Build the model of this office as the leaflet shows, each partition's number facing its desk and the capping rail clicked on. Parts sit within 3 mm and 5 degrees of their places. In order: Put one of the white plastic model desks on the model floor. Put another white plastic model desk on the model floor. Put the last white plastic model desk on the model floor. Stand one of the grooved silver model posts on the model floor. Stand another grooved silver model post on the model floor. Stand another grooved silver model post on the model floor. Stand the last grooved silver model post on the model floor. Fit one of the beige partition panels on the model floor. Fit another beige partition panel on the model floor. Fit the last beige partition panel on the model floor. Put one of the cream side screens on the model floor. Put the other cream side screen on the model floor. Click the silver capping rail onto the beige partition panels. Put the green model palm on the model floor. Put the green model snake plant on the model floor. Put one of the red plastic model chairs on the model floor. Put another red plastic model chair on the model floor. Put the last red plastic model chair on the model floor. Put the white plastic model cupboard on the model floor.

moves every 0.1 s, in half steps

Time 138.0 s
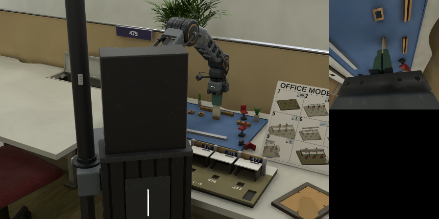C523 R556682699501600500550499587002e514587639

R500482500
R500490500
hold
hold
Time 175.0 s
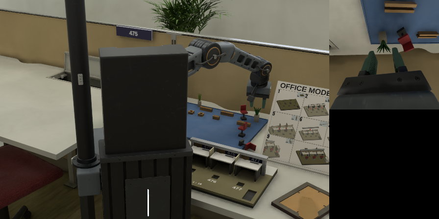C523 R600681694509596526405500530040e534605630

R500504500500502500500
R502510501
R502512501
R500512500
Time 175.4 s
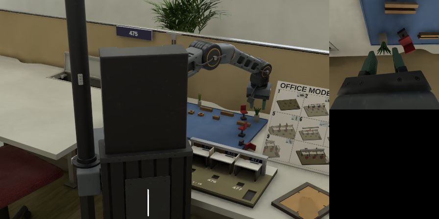C523 R600683695509596526405500531040e534606631

R500510500
R500512500
R500512500
R500512500
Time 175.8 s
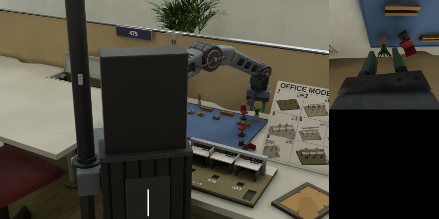C523 R600685694509596526405500531040e534607631

R500510500
R500510500
R500510500
R500512500
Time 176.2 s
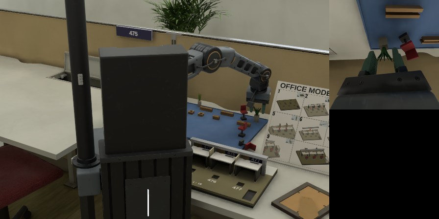C523 R600688695509596526405500531040e535609631

R500512500
R498512499
R500510500
R500512500
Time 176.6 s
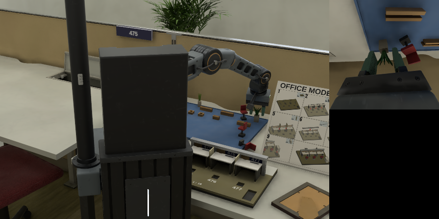C523 R600690695509596526405500531040e535610631

R500512500
R498512499
R499510502
R499510502
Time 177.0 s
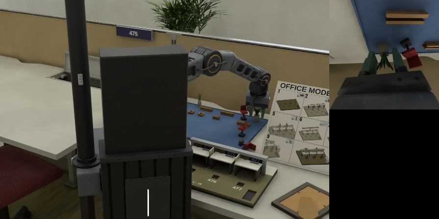C523 R600693695509596526405500531040e535612631

R500510500
R501510498
R501510498
R500508500
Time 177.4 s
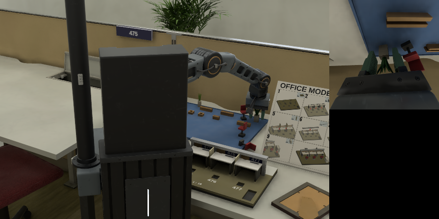C523 R600695694509596526405500531040e535613632

R498504499
R498502499
hold
hold
R500500500500500500460
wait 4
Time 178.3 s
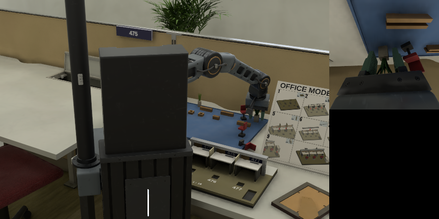C523 R600695694509596526405500531040e535614632

hold
hold
hold
hold
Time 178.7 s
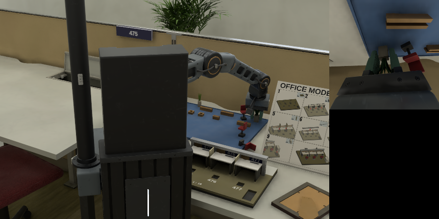C523 R600695694509596526405500531027e535614632

hold
R500498500
R498494499
R498490499
R500488500
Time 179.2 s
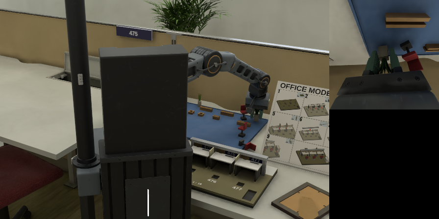C523 R599694694509596526405500531027e535612632

R500488500
hold
hold
R500500500
hold
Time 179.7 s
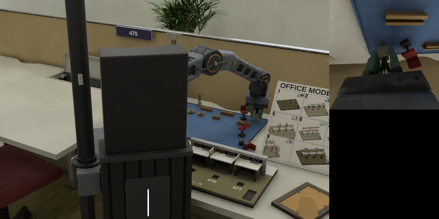C523 R599692694509596526405500531027e535611631

R500494500500506500500
R501480498500520500500
R498462493500538500500
R491444482500554500500
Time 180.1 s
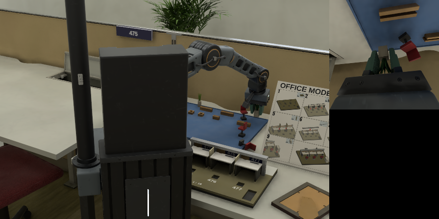C523 R599687693514596524413500549027e534607631

R483438469500564500500
R475440454500568500500
R469450441500570500500
R463462433500568500500
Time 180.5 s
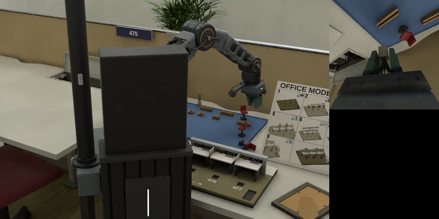C523 R594676683524596516447500584027e527588627

R458474429499568502500
R456484429499568502500
R454490430497570501500
R452494429497570501500
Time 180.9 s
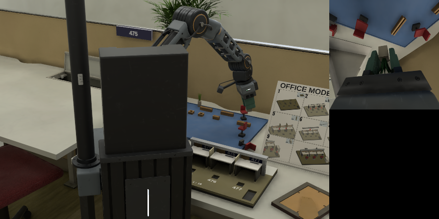C523 R585672668528596502493500600027e520575622

R453496427498570499500
R456500424500568500500
R458502425499570502500
R456502429499570502500
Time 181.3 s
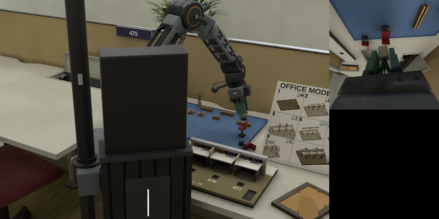C523 R576672653526596489542499591027e516568617

R453500432498570499500
R453500427498570499500
R452502423499570502500
R452506423499568502500
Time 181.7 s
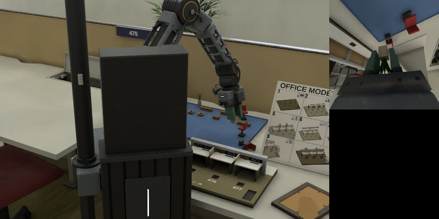C523 R566672637517596478580500559027e512563612

R451510427500568500500
R450512429500568500500
R451516427500570500500
R452522429497570501500
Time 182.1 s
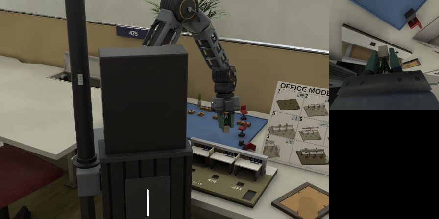C523 R555675622504596472599499513027e511560607

R454532436497568501500
R460542444500566500500
R467550453500566500500
R479554470500560500500
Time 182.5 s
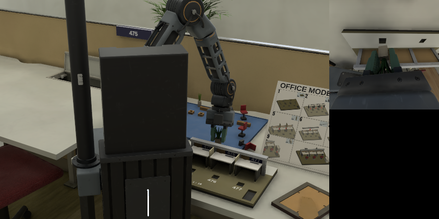C523 R547684611490596473594500466027e515561604

R489552484500546500500
R496538494500526500500
R501522498
R500510500
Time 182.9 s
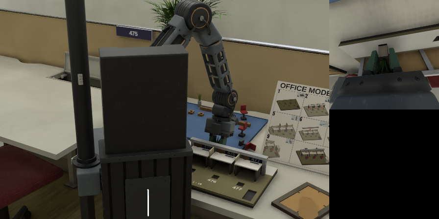C523 R547692609486596475587500451027e521566606

R500504500
hold
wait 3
R500502500
R500506500
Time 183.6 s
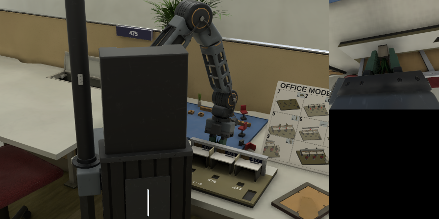C523 R547692609486596475587500451027e522567606

R500508500
R500510500
R500510500
R500510500
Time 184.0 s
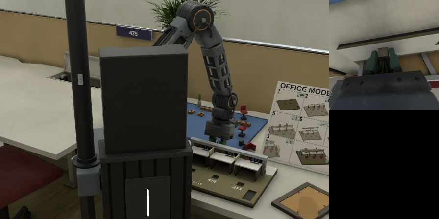C523 R547694609486596475587500451027e523568607

R499508502
hold
hold
R500500500
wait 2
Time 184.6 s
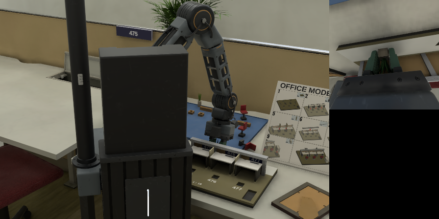C523 R547695609486596475587500451027e523568607

hold
R500500500500500500515
R500500500500500500509
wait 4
R500498500
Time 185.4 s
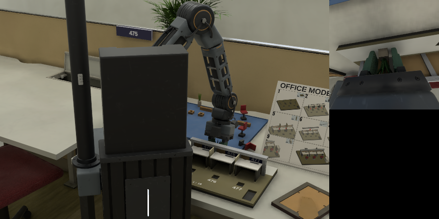C523 R547695609486596475587500451036e524568607

R500484500
R498466499
R500444500
R501430503
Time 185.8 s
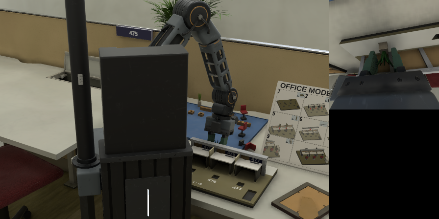C523 R547688609486596475587500451036e519564604

R503428511
R499436527503498499500
R495444553503496499500
R492450580505494497500
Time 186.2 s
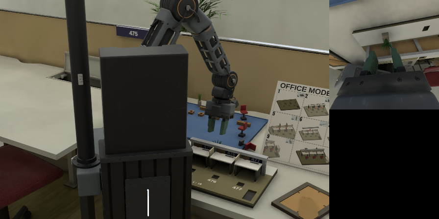C523 R546674615488596476588499452036e509557602

R493464603508492496500
R496478621510490495500
R494488631512488496500
R496494633515486494500
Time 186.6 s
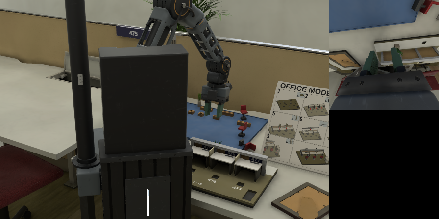C523 R545668639493598482591499459036e505558609

R496498633519484494500
R495500635521482494500
R494500637523478493500
R494500637525476494500
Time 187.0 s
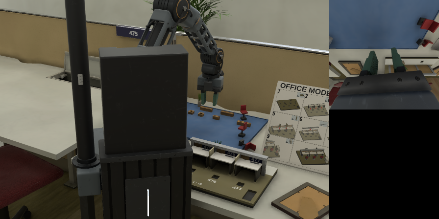C523 R544668667499600495596500471036e504562619

R495500635525478494500
R494502637525478496500
R494504637522480497500
R494506637522482497500
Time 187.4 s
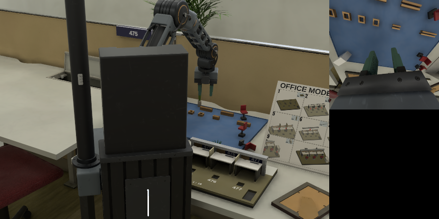C523 R542667696501599511599500487036e505570630

R491508634520484498500
R489514629517486499500
R490522617515488499500
R497532598513492500500
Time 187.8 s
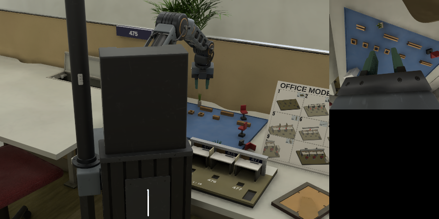C523 R540670722501597522600500497036e505585642

R498542575509494499500
R497550552506496500500
R499546527504496499500
R503534509
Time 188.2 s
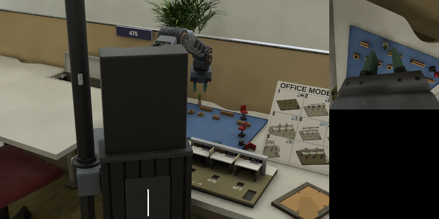C523 R539679734499596526600500501036e506598649

R502518501
hold
hold
R502502501
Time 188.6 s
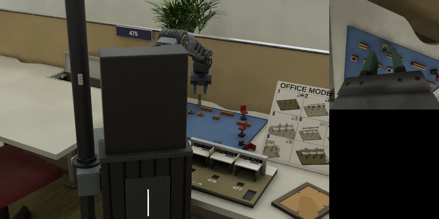C523 R539681734500596527600500501036e506600650

R503506499502500501500
R503512497
R503520499
R499528502
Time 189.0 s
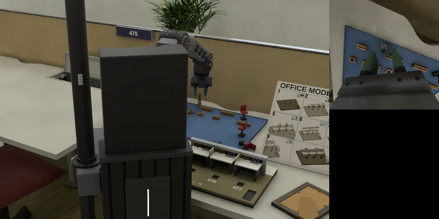C523 R540684734499596528600500501036e507601650

R499528502
R501526498
R501526498
R498528499
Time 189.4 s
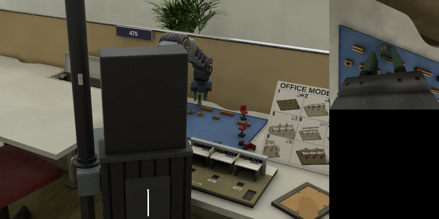C523 R540690734499596528600500501036e507604651

R498530499
R500526500
R500520500
R500512500
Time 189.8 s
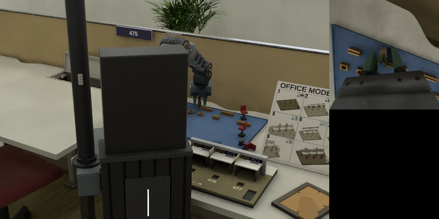C523 R540695734499596528600500501036e508608652

hold
hold
R500500500
hold
R500500500500500500464
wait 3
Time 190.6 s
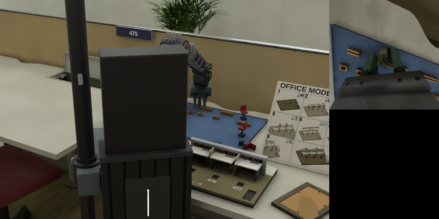C523 R540695734499596528600500501030e508608652

hold
hold
hold
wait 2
R500496500
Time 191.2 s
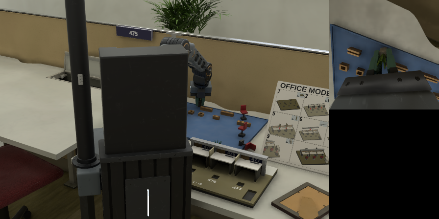C523 R540695734499596528600500501015e508608652

R500490500
R500486500
R500486500
R500490500
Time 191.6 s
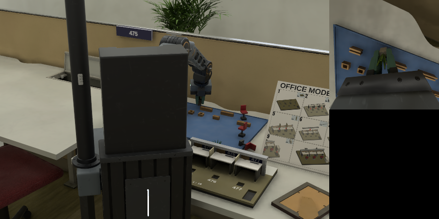C523 R540693734499596528600500501015e508606651

hold
hold
hold
R503486497501492496500
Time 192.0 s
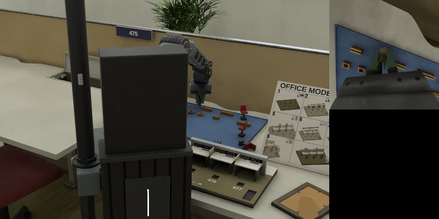C523 R540692734499596528600500502015e508606651

R508470490501480492500
R518458464494462485500
R528460435489446482500
R534468404483434482500
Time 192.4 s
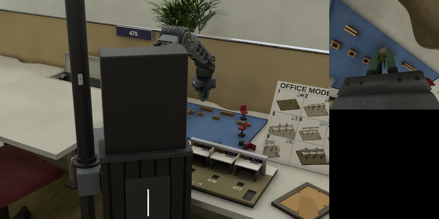C523 R544684724502597524594490532015e508596647

R536476379478428484500
R539484359475428487500
R543488346473428491500
R542492341474430496500
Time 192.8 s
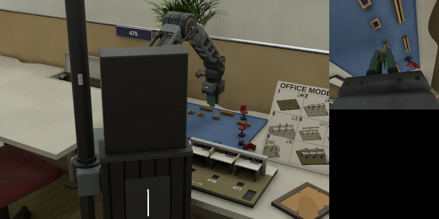C523 R553681695502600509564492576015e512582636

R540496343475430498500
R540498349478432501500
R541498358479432506500
R541496358482432509500
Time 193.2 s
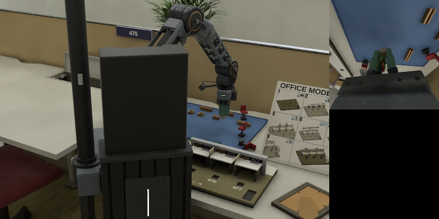C523 R561680664500600495520505598015e516573624

R537496358484434509500
R536498360486436510500
R539502365488438511500
R538504367491438514500
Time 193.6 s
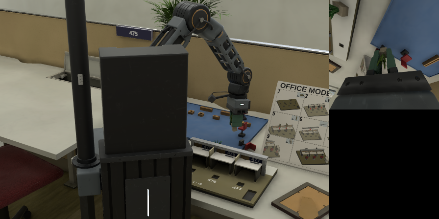C523 R569680636497599486474513596015e521569613

R536502367493438515500
R532508367492438516500
R530516373494438517500
R523522386496438520500
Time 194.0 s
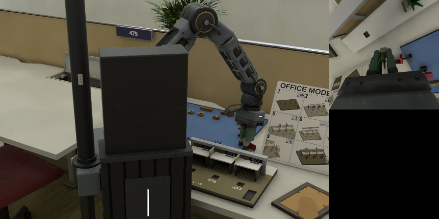C523 R575682609492598480434510574015e526569602

R515526399496442520500
R506534426496454518500
R501540452499468516500
R499534478499482510500
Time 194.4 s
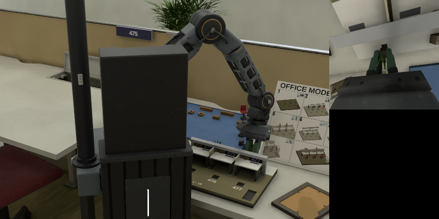C523 R576689595487596476414501551015e532573596

R498526493
R498514499499498502500
hold
hold
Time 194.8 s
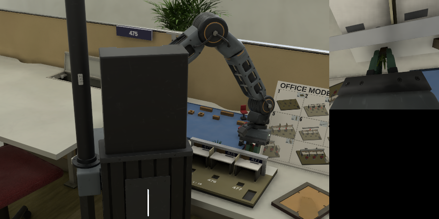C523 R576692595486596475413500550015e534576596

R499500502
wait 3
R500502500
R499506502
R499510502
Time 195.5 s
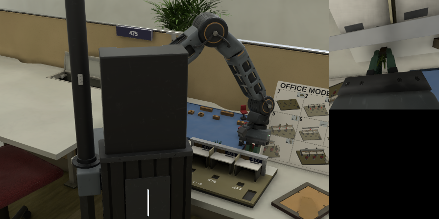C523 R576692595486596475413500550015e535576596

R499510502
R502510501
R502508501
R502508501
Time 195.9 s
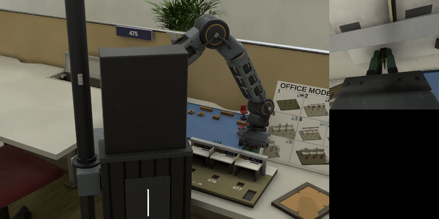C523 R576694595485596475413500550015e536577597

R502506501
R502506501501500498500
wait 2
R500500500500500500500
hold
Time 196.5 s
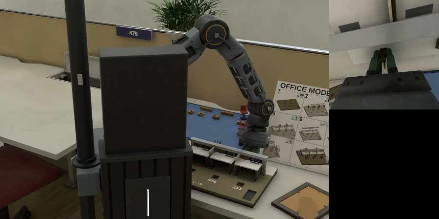C523 R576695595486596475413500550015e536577597

hold
hold
R502500501500500500515
R502500501500500500509
hold
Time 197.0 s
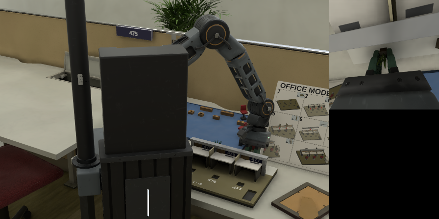C523 R576695595486596475413500550022e536577597

hold
R498500499
R498490499
R498476499
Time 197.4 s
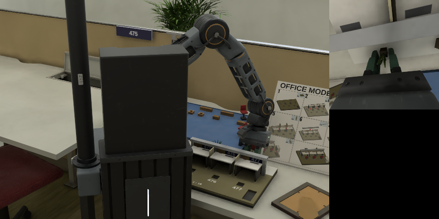C523 R576693595486596475413500550024e535577597

R500454500
R500434500
R499420504
R499412510
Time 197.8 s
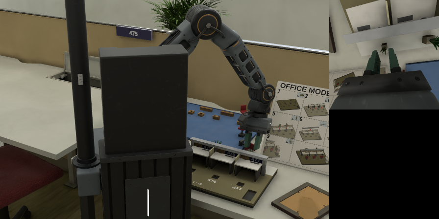C523 R576679596486596475413500550024e529569595

R496420526497500501500
R492438542495502503500
R487462563494504504500
R484480581492504506500
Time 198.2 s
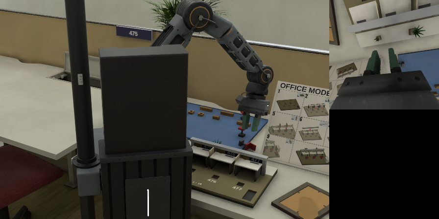C523 R574667606484595472414501551024e522564598

R483490602489504507500
R487496616489504507500
R499500622489504509500
R513502620489506509500
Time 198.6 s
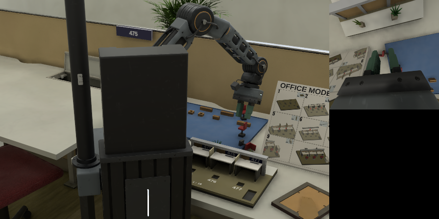C523 R572666630478591464416500554024e524570610

R527506610489506509500
R537510603489506507500
R537518586492504506500
R530528567494504506500
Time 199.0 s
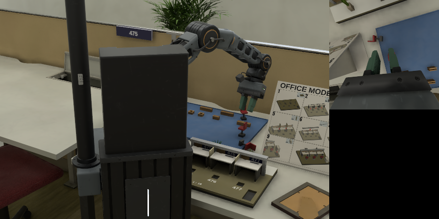C523 R579669650472586458418501557024e531588623

R521540545496502505500
R514548528497502503500
R508544513
R503534505
